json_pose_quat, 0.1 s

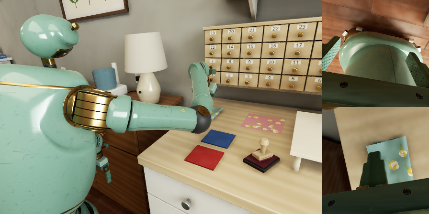R 728 -311 851, 52 -2 -86, -3 -100 1, 0. L 286 88 535, 0 0 -100, 0 -100 0, 110. Camera -144 -673 1212, 73 57 -37, 58 -81 -9
{"right": {"position": [0.728, -0.311, 0.851], "rotation": [0.008, 0.963, -0.012, 0.268], "gripper": 0.000}, "left": {"position": [0.286, 0.088, 0.535], "rotation": [0.000, -1.000, 0.000, 0.001], "gripper": 0.110}}

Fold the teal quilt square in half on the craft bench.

{"right": {"position": [0.738, -0.302, 0.841], "rotation": [0.007, 0.962, -0.013, 0.271]}}
